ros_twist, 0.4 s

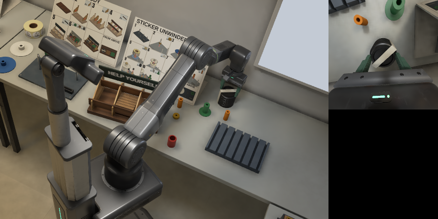R 757 119 84, -1 0 -100, -32 95 0, 70. Base. Camera -449 -678 1507, 46 46 -76, 79 -60 11

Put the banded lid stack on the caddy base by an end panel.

twist: {linear: {x: -0.006, y: 0.003, z: 0.075}, angular: {x: 0.00, y: -0.02, z: 0.00}}
gripper: {position: 0.060}
cmd_vel: {linear: {x: 0.000, y: 0.000}, angular: {z: 0.000}}
